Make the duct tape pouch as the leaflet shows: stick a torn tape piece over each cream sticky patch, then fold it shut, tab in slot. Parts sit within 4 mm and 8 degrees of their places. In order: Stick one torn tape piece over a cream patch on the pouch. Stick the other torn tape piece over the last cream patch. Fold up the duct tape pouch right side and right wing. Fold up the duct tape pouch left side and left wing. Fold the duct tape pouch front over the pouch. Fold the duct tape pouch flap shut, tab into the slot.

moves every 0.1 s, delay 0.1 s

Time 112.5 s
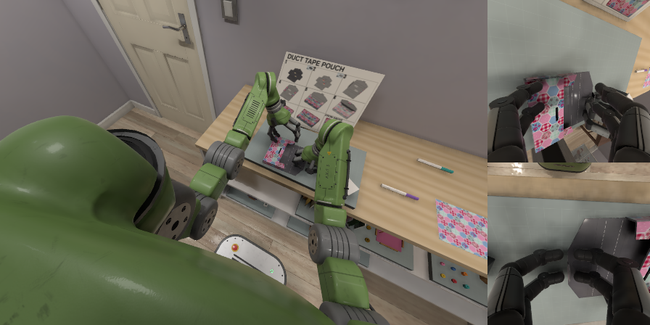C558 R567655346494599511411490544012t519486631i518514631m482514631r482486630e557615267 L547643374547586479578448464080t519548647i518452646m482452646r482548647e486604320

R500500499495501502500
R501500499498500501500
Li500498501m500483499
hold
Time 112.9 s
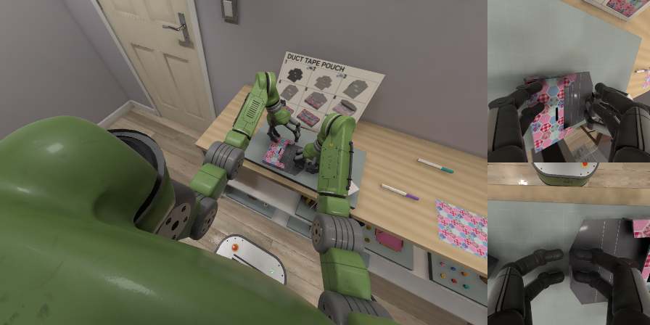C558 R567655345491599504411490545012t519486631i518514631m482514631r482486630e558613269 L547643373547586479577448464080t519548647i518452646m482452646r482548647e486604320

hold
R501500500
R502500499
R503500498
R503500498
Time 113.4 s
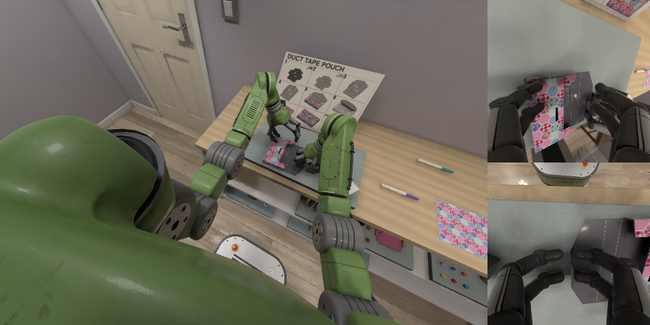C558 R568655345491599505411490545012t519486631i518514631m482515631r482486630e558613269 L547643373547586479577448464080t519548647i518452647m482452646r482548647e486604320

hold
hold
hold
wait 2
R498499501
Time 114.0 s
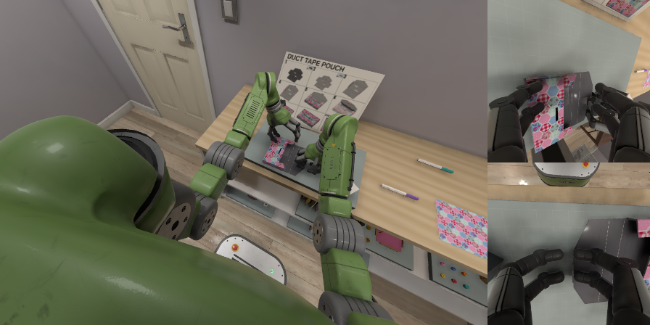C558 R569655345491599505411490545012t519486631i518514631m482515631r482486630e558613269 L547643374547586479577448464080t519548647i518452647m482452646r482548647e486604320

R495498502
R495498499
R495497495
R493495490499500501500
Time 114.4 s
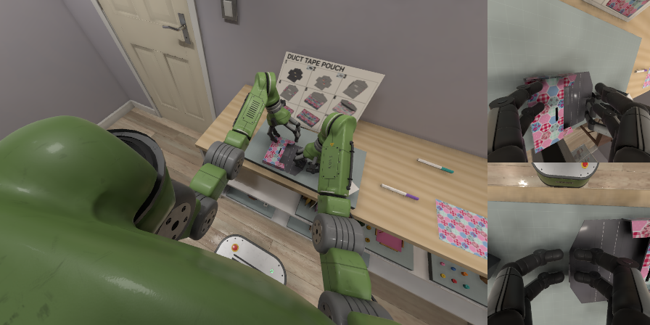C558 R567655344491599505411490545012t519486631i518514631m482515631r482486630e558613268 L547643373547586479577448464080t519548647i518452647m482452646r482548647e486604320

R492494487498500502500
R493496489498500502500
R495497493
R497498496
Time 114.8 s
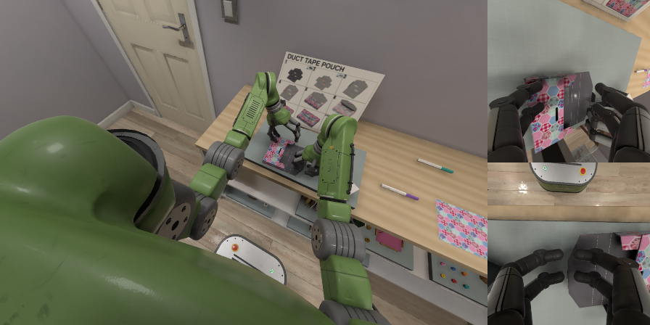C558 R564652340489599503411489545012t519486631i518514631m482515631r482486630e557612265 L547643374547586479577448464080t519548647i518452647m482452646r482548647e486604320

hold
Li500498500
hold
Lm500482499
hold
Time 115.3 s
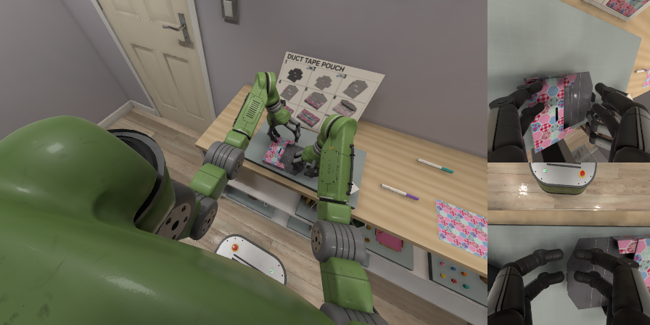C558 R563652339489599503411489545012t519486631i518514631m482515631r482486630e556612265 L547643374547586479577448464080t519548647i518452647m482452646r482548647e486604320

hold
R504503506
R508506512501501499500
R508507514502501498500
R506505513
